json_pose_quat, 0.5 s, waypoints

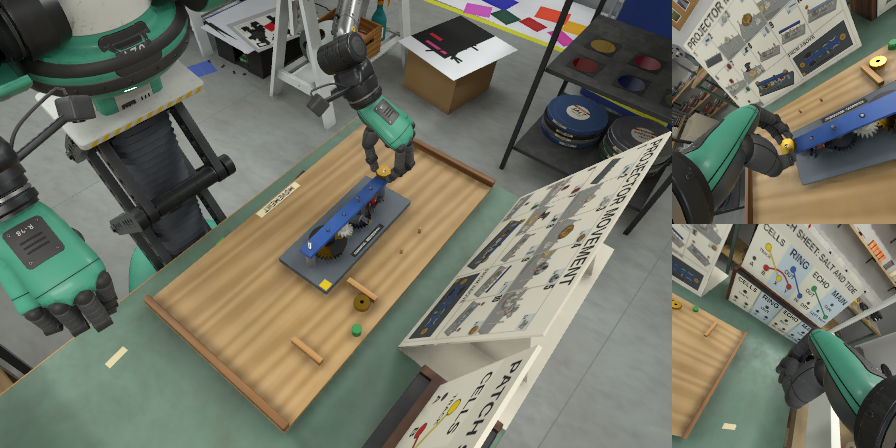R 531 -279 263, 0 0 -100, 100 0 0, 0, tips 21 44 80, 17 48 124, 6 44 75, -10 40 66, -22 38 59. L 512 222 97, 0 1 -100, -97 -22 0, 19, tips 16 -28 124, 24 -62 125, 6 -62 125, -9 -40 58, -21 -40 53. Base. Camera 875 -282 724, -43 44 -79, 71 70 1
{"right": {"position": [0.531, -0.279, 0.263], "rotation": [0.002, -0.706, -0.708, -0.001], "gripper": 0.000, "thumb": [0.021, 0.044, 0.080], "index": [0.017, 0.048, 0.124], "middle": [0.006, 0.044, 0.075], "ring": [-0.010, 0.040, 0.066], "little": [-0.022, 0.038, 0.059]}, "left": {"position": [0.512, 0.222, 0.097], "rotation": [0.003, -0.782, 0.623, 0.003], "gripper": 0.019, "thumb": [0.016, -0.028, 0.124], "index": [0.024, -0.062, 0.125], "middle": [0.006, -0.062, 0.125], "ring": [-0.009, -0.040, 0.058], "little": [-0.021, -0.040, 0.053]}, "base": [0.000, 0.000, 0.000]}

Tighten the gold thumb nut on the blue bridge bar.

{"right": {"position": [0.531, -0.279, 0.262], "rotation": [0.001, -0.705, -0.709, 0.000], "index": [0.017, 0.047, 0.125], "little": [-0.022, 0.038, 0.060]}, "left": {"position": [0.512, 0.221, 0.097], "rotation": [0.003, -0.448, 0.894, 0.003], "gripper": 0.004, "thumb": [0.018, -0.058, 0.112], "index": [0.021, -0.045, 0.119], "middle": [0.005, -0.046, 0.118], "ring": [-0.010, -0.042, 0.056], "little": [-0.021, -0.042, 0.051]}}
